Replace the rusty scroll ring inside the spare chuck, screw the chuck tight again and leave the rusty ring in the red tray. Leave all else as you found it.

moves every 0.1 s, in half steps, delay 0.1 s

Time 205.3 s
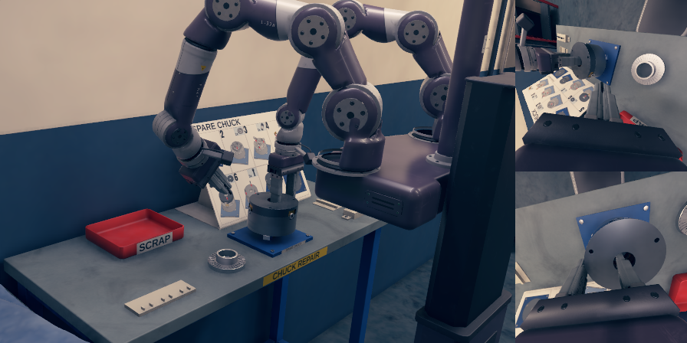C517 R524626593500600500433500426052e552506585 L486605551547571552452571447004e487502513

hold
hold
hold
hold
hold
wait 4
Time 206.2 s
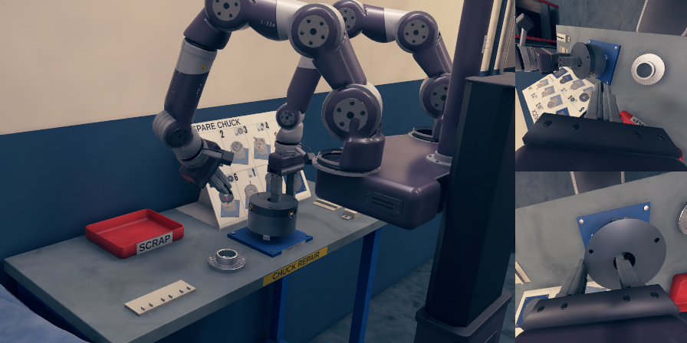C517 R524626593501600500433500426052e552506585 L486605551547571552452571447004e487502513

hold
hold
hold
hold
hold
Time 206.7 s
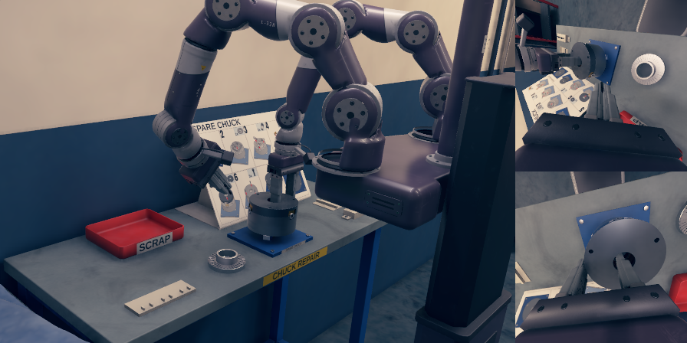C517 R524626593501600500433500426052e552506585 L486605551547571552453571447004e487502513

hold
hold
hold
hold
hold
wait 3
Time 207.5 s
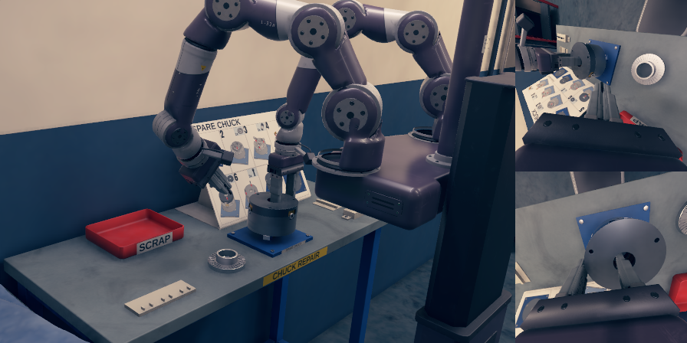C517 R524626593500600500433500426052e552506585 L486605551547571552452571447004e487502513

hold
hold
hold
hold
hold
hold
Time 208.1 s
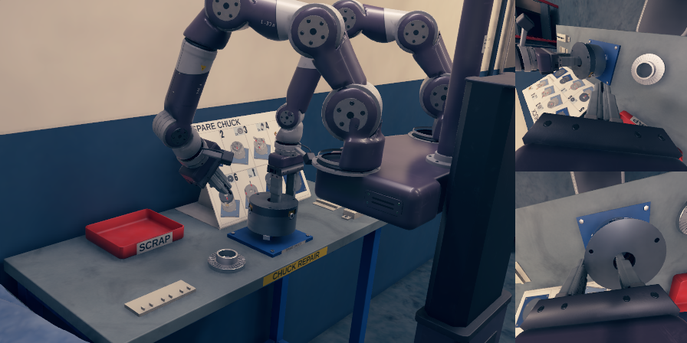C517 R524626593501600500433500426052e552506585 L486605551547571552452571447004e487502513

hold
hold
R501496501
R501494501
R501490501
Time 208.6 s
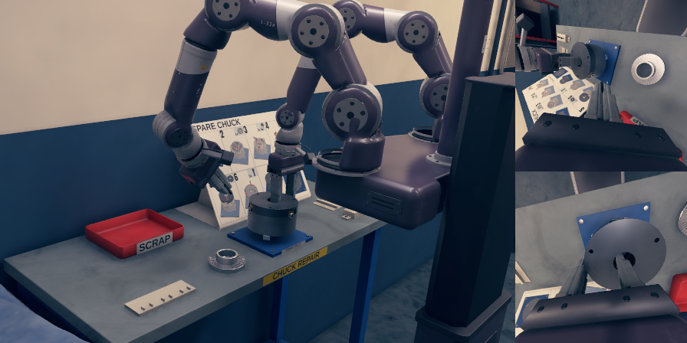C517 R524626593501600500433500426052e552506585 L486605551547571552453571447004e487502513

R503488500
R503486500
R503484500
hold
hold
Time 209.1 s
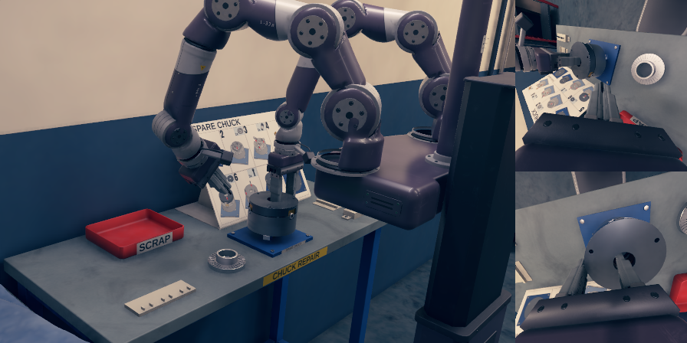C517 R524626593501600501432502426052e552505584 L486605551547571552453571447004e487501513

hold
hold
hold
hold
hold
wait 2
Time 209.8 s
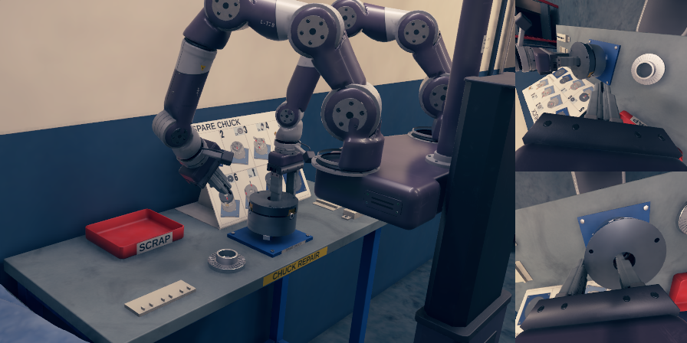C517 R524625593501600501432501426052e552505584 L486605551547571552453571447004e487501513

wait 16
R501488499
R501484499
R501478499
R503474500
R501472501
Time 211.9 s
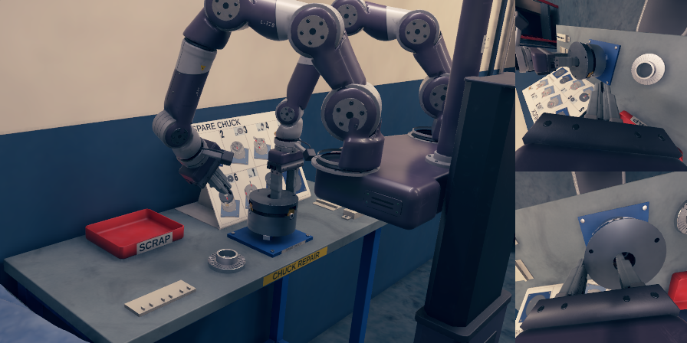C517 R524623593501600501433501426052e553504584 L486605551547571552453571447004e487501513

R501472501
R504472502
R510472507
R518476519
R527480529
